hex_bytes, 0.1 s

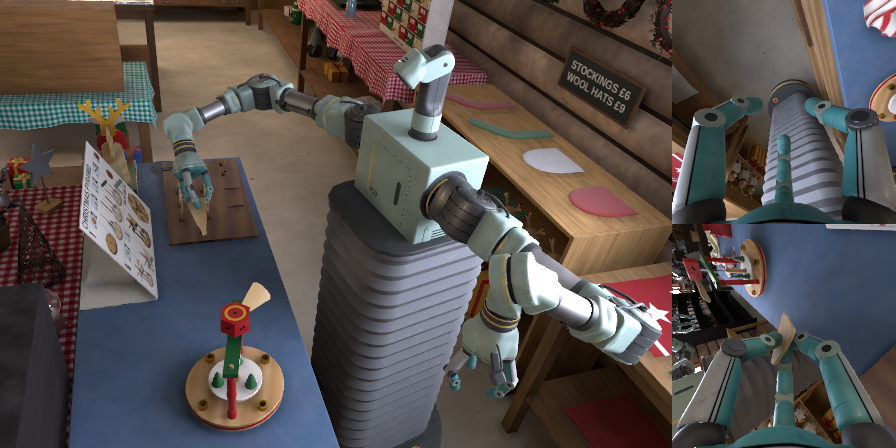R -286 866 1220, 35 62 -70, 15 70 70, 0, tips 0 -10 146, 6 4 145, -5 4 145. L 322 756 609, -1 100 0, -93 -1 -38, 55, tips 0 36 147, 31 -18 147, -30 -18 147. Base. Camera 1066, 6 59 81, 99 -10 0

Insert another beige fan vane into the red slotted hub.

8087368F088679A701F4E8008008008008008008008008008008008008008008009E0800800800800800800800800800800800800
